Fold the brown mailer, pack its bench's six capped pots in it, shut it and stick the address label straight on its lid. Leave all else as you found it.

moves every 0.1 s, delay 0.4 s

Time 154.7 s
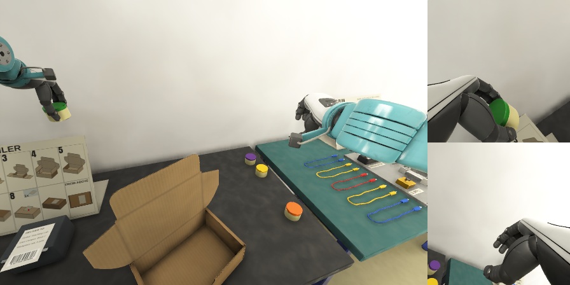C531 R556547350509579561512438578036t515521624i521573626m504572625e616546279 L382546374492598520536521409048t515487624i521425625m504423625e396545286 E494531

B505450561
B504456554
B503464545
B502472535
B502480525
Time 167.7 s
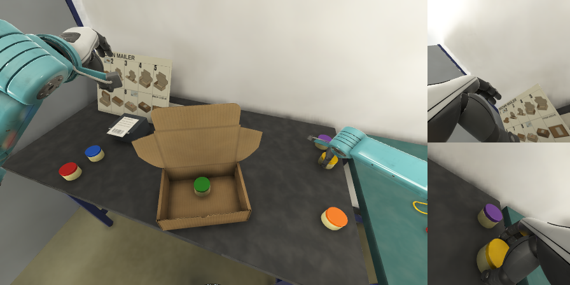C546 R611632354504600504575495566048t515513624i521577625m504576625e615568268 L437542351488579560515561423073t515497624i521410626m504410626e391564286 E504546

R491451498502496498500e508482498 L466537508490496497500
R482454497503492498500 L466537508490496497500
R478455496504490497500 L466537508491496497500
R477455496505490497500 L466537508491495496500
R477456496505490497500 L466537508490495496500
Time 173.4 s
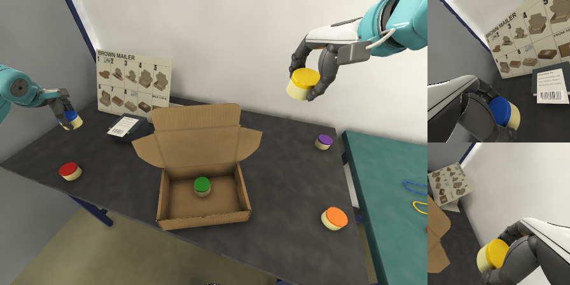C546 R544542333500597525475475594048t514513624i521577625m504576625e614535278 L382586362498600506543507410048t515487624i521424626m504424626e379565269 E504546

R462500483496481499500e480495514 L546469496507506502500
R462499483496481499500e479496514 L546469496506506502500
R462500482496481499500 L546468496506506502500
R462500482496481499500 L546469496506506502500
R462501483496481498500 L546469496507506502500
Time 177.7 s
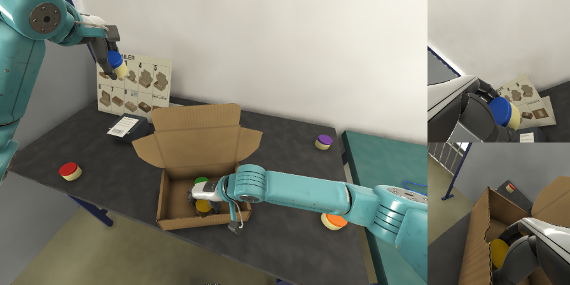C546 R492631308495600502409494540052t514511624i521579625m504578625e587581281 L438542358494593536518536408048t515487625i521424626m504424625e398556294 E504546

hold
hold
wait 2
R500497500
R500481500e502489508
R500463500
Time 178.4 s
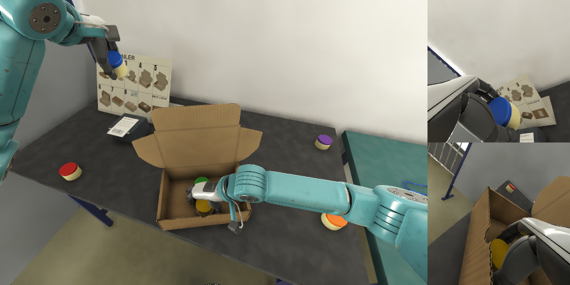C546 R492631308495600502409494540073t515502624i521591626m504590625e587581281 L438542358494593536518536408048t515487625i521424626m504424625e398556294 E504546

R500454500
R500453500
R500454500
R500457500
R500473500
hold
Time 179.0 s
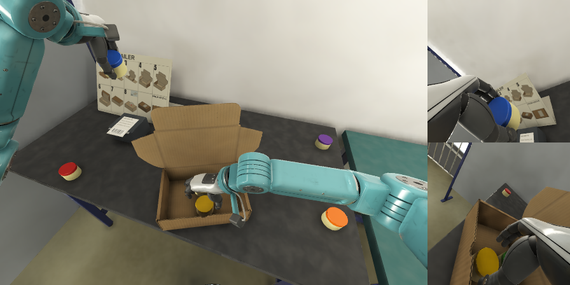C546 R492618308495600502409494540073t515502624i521591626m504590625e588575285 L437542358494593536518536408048t515487625i521424626m504424625e398556294 E504546

hold
R499500500
R499496500t500498500i500503500m500503500
R500477500500503500500t500494500i500506500m500507500
R500456500501506500500
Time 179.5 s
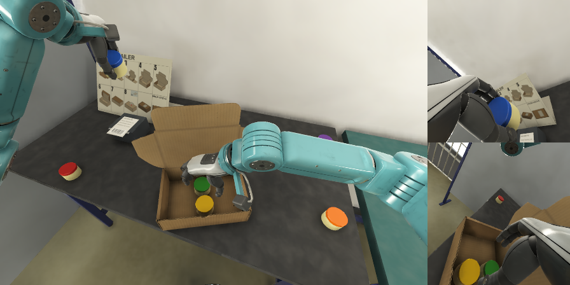C546 R492601308495600502409495540073t515502624i521591626m504590625e588567289 L438542358494593536518536408048t515487625i521424626m504424625e398556294 E504546

R500446500501507500500
R500445499500507500500e492465512
R500446500500507500500
R499446500501508500500
R500446500501508500500
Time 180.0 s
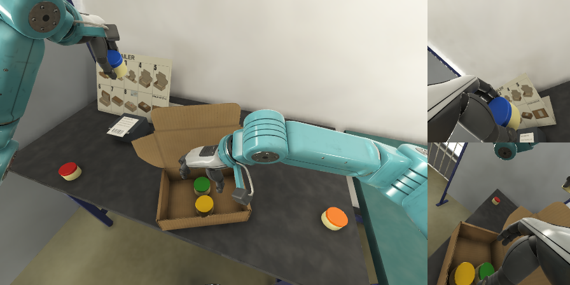C546 R492592308495600503410494544083t515497624i521596626m504596625e587562292 L437542358494593536518536408048t515487625i521424626m504424625e398556294 E504546

R501446500501507500500
R508448504501509500500
R517453509501512500500
R530468516501514500500
R541484523501516501500
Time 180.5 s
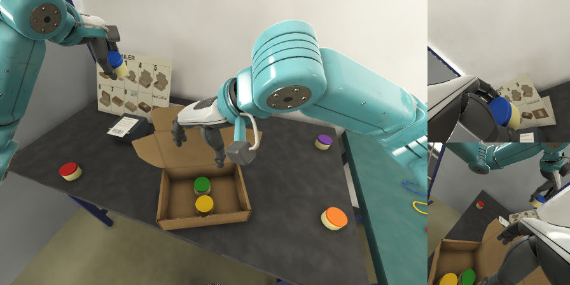C546 R492563308495600505417493556085t515496624i521596626m504597625e582544297 L438542358494593536518536408048t515487625i521424626m504424625e398556294 E504546

R546495526502516501500
R547499527502516500500
R547500526502516500500
R547500526502516500500e529501483
R548500526502516500500
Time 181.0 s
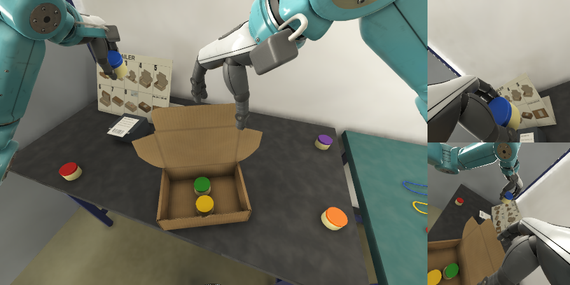C546 R504542315496600508432492573085t515496624i521596626m504597625e587531295 L438542358494593536518536409048t515487625i521424626m504424625e398556294 E504546

R548500527502516500500
R547500527501516500500
R547500527501516500500
R547500526502517500500
R547500526502517500500
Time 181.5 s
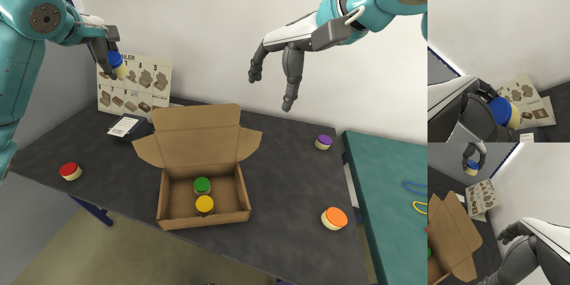C546 R530542329498599512457488589085t515496624i521596626m504597625e603533287 L437542358494593536518536409048t515487625i521424626m504424625e398556294 E504546

R547500527502516500500
R547501527502516500500
R547501526502516500500
R547500526502516500500e505497495
R547500527502516500500
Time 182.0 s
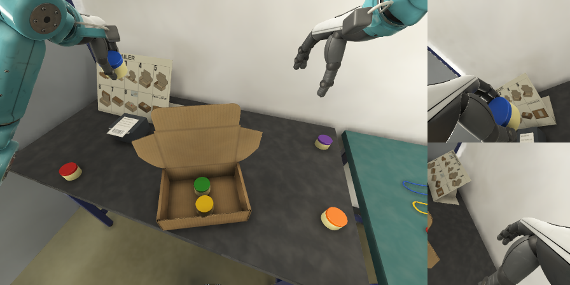C546 R555542344501599515486486598085t515496624i521596626m504597625e612535280 L437542358494593536518536408048t515487625i521424626m504424625e398556294 E504546

R547499527502516500500
R546499526502516500500
R546500526502516500500
R546500527503516500500
R546502527503516499500
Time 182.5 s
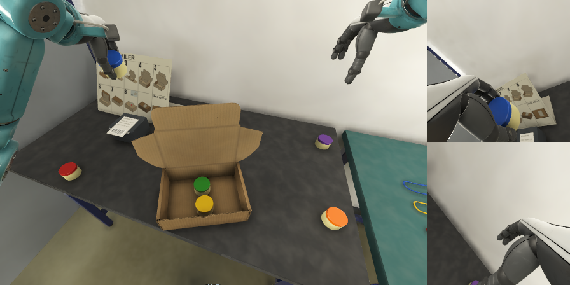C546 R581542358505599516515483597085t515496624i521596626m504597625e615534277 L437542358494593536518536408048t515487625i521424626m504424625e398556294 E504546

R542512525502515499500
R536524521502512500500
R523539514502508500500e500513501
R510549507
R502554502501501499500
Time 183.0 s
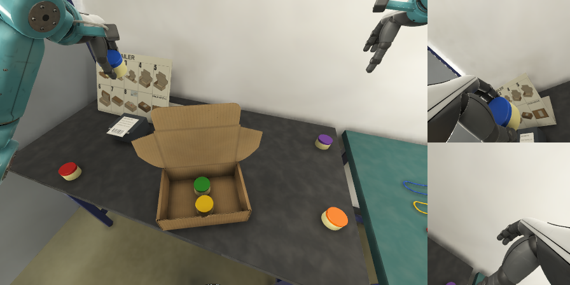C546 R606542372509598517544481588085t515496624i521596626m504597625e611533280 L437542358493593536518536409048t515487625i521424626m504424625e398556294 E504546

R500555501
R499555501500500500500
R500555500
R500554499e501521495
R500554500e499520496
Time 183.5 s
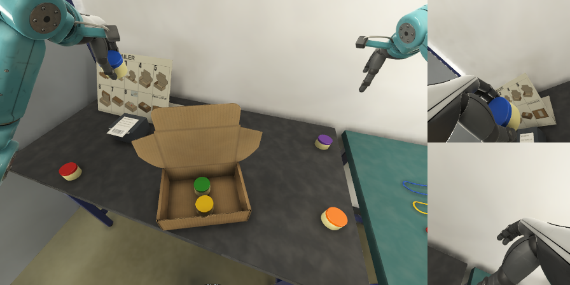C546 R618563379512598517554479581085t515496624i521596626m504597625e611541281 L438542358494593536518536408048t515487625i521424626m504424625e398556294 E504546

R500555500e496521498
R500551500e494520499
R499531500
R499511500
hold
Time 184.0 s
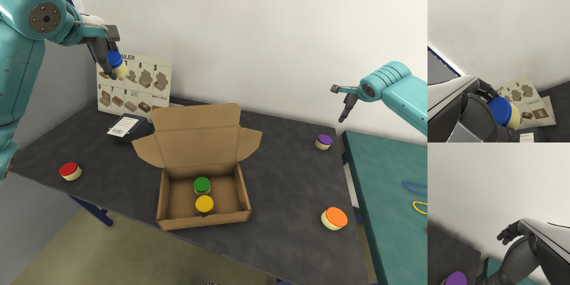C546 R617593379512598517555479581085t515496624i521596626m504597625e611554278 L437542358494593536518536409048t515487625i521424626m504424625e398556294 E504546

hold
R500519499t500503500i500498500m500497500
R500539499t500506500i500496500m500495500
R500548499i500496500
R500545500t500505500i500496500m500495500
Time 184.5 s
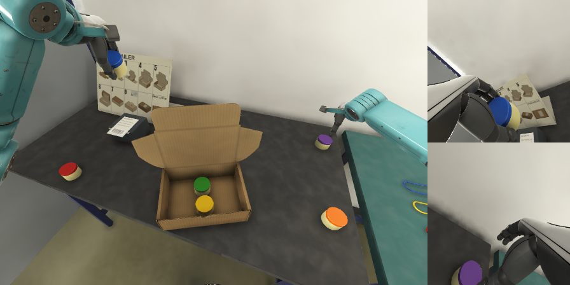C546 R617607379512598517554479581085t515496624i521596626m504597625e610560278 L438542358494593536518536408048t515487625i521424626m504424625e398556294 E504546

R500536500t500505500i500496500m500495500
R499525500t500505500i500496500m500495500
R500513500t500505500i500496500m500495500
Rt500505500i500496500m500495500
Rt500505500i500496500m500495500
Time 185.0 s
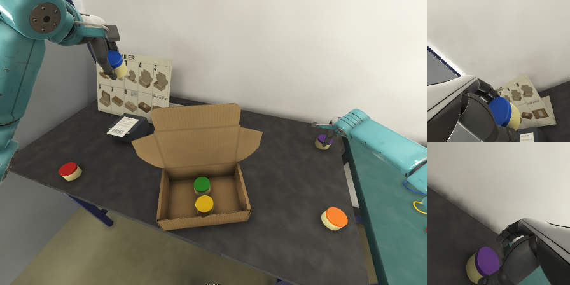C546 R617625379511598517555480581074t515502624i521592626m504592625e605567279 L438542358494593535518536408048t515487625i521424626m504424625e398556294 E504546

Rt500504500i500496500m500495500
Rt500504500i500495500m500495500
Rt500504500i500495500m500495500
Rt500504500i500495500m500495500
Rt500499500i500499500m500500499
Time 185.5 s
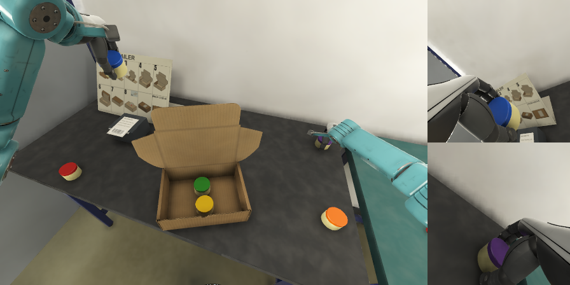C546 R617632379511598517554479581059t515510624i521585626m504584625e601570280 L438542358494593536518536409048t515487625i521424626m504424625e398556294 E504546

Rt500505500i500497500m500499500
Rt500512499i500494499m500497499
Rt501517498i500491499m500495499
Ri500491499m500495499
Rt501517498i499489499m500493499
hold
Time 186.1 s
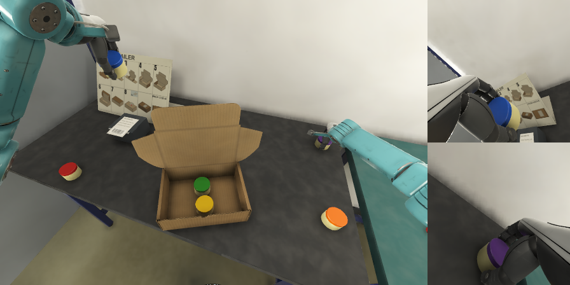C546 R617632379512598517554479581051t515513624i521580626m504579625e602570280 L438542358494593536518536408048t515487625i521424626m504424625e398556294 E504546

R500497500 L503500498499501500500
R500479500 L519500487497506501500e501492503
R500458500e518481495 L537499475496512501500e500482504
R500447499e519477495 L544498469495514501500e500475505
R498448498e517479495 L544499468494514501500e504472505
R488451492502498499500e519483489 L545500469493515501500e506471507
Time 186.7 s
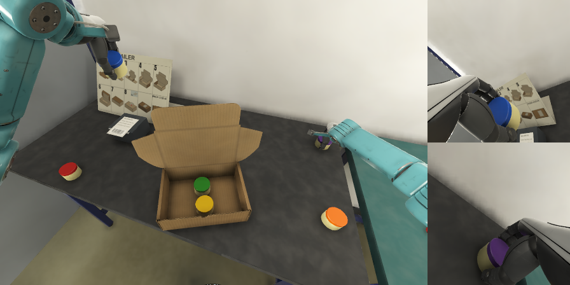C546 R617632379512598517554479581049t515515625i521579626m504578625e602570280 L438542358494593535518536408048t515487625i521424626m504424625e398556294 E504546

R479454484504496498500e522486483 L545499469493515501500e509470508
R475455479505495497500 L546498467493515501500t501483498m500507499e510467507
R473455479505495498500 L546499467494515501500e514467507
R472455480505495498500 L545500469494515501500e516468506
R473456480505495497500 L545500469493515500500e521471506
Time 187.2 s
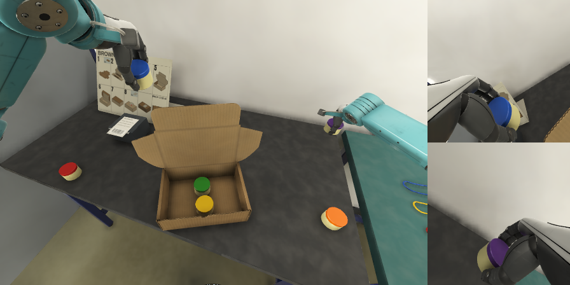C546 R615607377512597519553478581048t515514625i521579626m503578625e611560276 L460542343499596527494527404048t515487625i521424626m504424625e400544297 E504546

R473455480505495497500 L546498469493514500500
R473456480505495498500 L545500469494514501500
R473456480505495498500 L544507471494514501500
R473456480505495498500 L540516473494513500500
R473455480505495497500 L528532480496510500500
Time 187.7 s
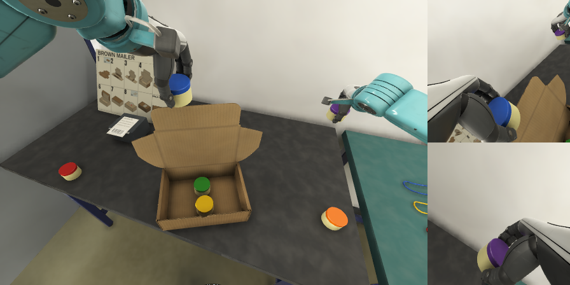C546 R601582367515594530544466583048t515514625i521579626m503578625e620553268 L485542325502599516467516407048t515487625i521424626m504424626e408527301 E504546

R473455480505495497500e499484505 L515545489498506500500
R472455480505495498500e497482507 L506553496
R474459481504495498500e496485508 L502555499
R484474488e497490506 L500555500
R494491496501499499500 L500555501
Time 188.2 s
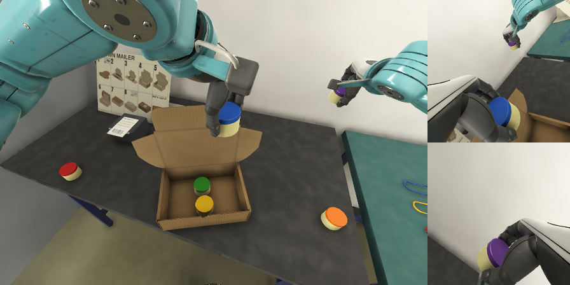C546 R587559356516590541535456583048t515514625i521579626m503577625e622548267 L506550311503600505446506416048t515487625i521424626m504424626e425528307 E504546

R499499501 L500555501
L500555500
L500555500
L500552500
L500532500
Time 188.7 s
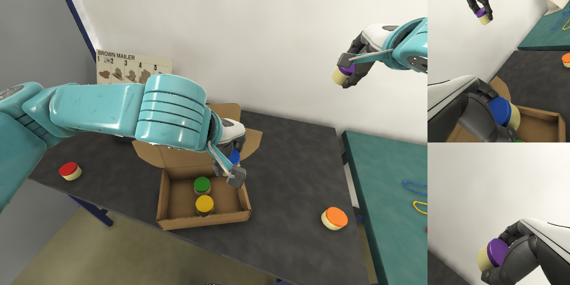C546 R577542348517586547528450582048t515514625i521579626m503577625e621541270 L508579310503600504445505417048t515487625i521424626m504424626e423546307 E504546

L499511499
hold
L500499500
hold
hold
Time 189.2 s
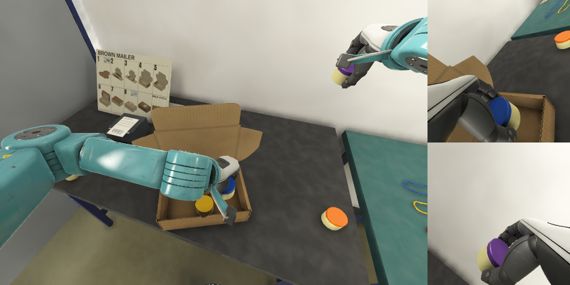C546 R577542349517586547528450582048t515514625i521579626m503577625e621541270 L508605309503600504444505417048t515487625i521424626m504424626e420562303 E504546

Rt500517497
L500500501
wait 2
L500499500
hold
L501511499
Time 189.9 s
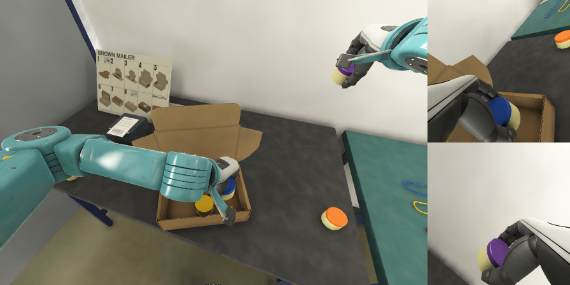C546 R577542349517586547528450582048t515514625i521579626m503578625e621541270 L508605310503600504444505417048t515487625i521424626m504424626e420562303 E504546

L501532499
L501547499500501500500e498523490
L500550499e498523489
L500543499e499520490
L500531500
L500518500
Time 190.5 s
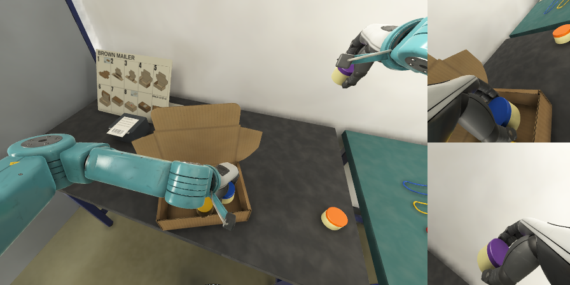C546 R577542349517586547528450582048t515514624i521579626m503578625e621541270 L508614310503600504444505417048t515487625i521424626m504424626e420566301 E504546

hold
hold
L500500500
hold
Lt500491499i500505499m500504499
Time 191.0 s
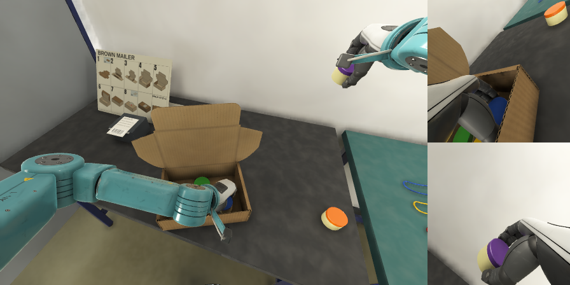C546 R577542349517586547528450582048t515514624i521579626m503578625e621541270 L508631309503600504444505418048t515487625i521424626m504424626e420575297 E504546

Lt501500500i500501500m500501500
Lt500501500i500499500m500499500
Lt500501500i500498500m500498500
Lt500501500i500497500m500497500
Lt500502500i500497500m500497500
Lt500507500i500491500m500490500
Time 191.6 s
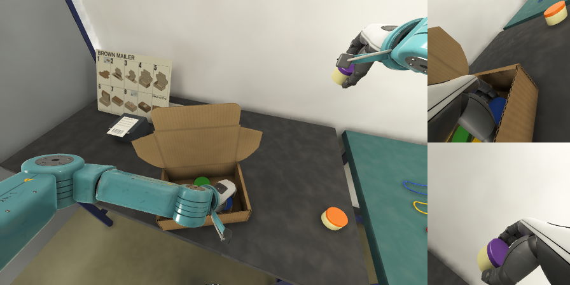C546 R577542349517586547528450582048t515514624i521579626m503578625e621541270 L508631309503600504444505418050t516488624i521424625m504424626e420576297 E504546

Lt499509500i500489500m500488500
Lt499505500
hold
hold
hold
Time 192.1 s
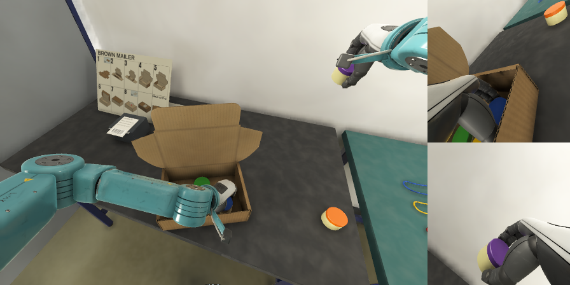C546 R577542349517586547528450582048t515514624i521579626m503578625e621541270 L508631309503600504444505418059t516492625i521418626m504418626e420575297 E504546

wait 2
L500490500
L500471500
L500457500e500478511
L500454500e502475512
L500454500e503475511
L500454499e503476510
